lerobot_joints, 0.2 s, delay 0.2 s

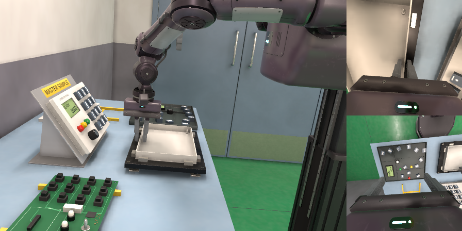R joints 3 131 -10 107 -71 37 108, 376 -484 317, 0 0 -100, 0 100 0, 110. L joints 88 -6 -115 67 -67 8 -104, 479 -71 47, 0 0 -100, 100 0 0, 14. Torso joints 777. Base. Camera 411 811 378, -3 -96 -27, -100 0 9
{"right_j1.pos": 3.2, "right_j2.pos": 130.6, "right_j3.pos": -10.0, "right_j4.pos": 106.8, "right_j5.pos": -70.8, "right_j6.pos": 36.9, "right_j7.pos": 108.4, "right_grip.pos": 100, "left_j1.pos": 88.5, "left_j2.pos": -6.4, "left_j3.pos": -114.7, "left_j4.pos": 67.1, "left_j5.pos": -66.5, "left_j6.pos": 7.9, "left_j7.pos": -104.3, "left_grip.pos": 13, "t1.pos": 776.8, "forward.pos": 0.0, "left.pos": 0.0, "turn_left.pos": 0.0}

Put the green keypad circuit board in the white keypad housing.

{"right_j1.pos": 3.3, "right_j2.pos": 130.7, "right_j3.pos": -10.0, "right_j4.pos": 106.9, "right_j5.pos": -70.9, "right_j6.pos": 36.9, "right_j7.pos": 108.4, "right_grip.pos": 100, "left_j1.pos": 92.1, "left_j2.pos": -4.3, "left_j3.pos": -112.3, "left_j4.pos": 70.9, "left_j5.pos": -69.2, "left_j6.pos": 9.1, "left_j7.pos": -103.3, "left_grip.pos": 13, "t1.pos": 776.8, "forward.pos": -0.1, "left.pos": 0.1, "turn_left.pos": 0.0}
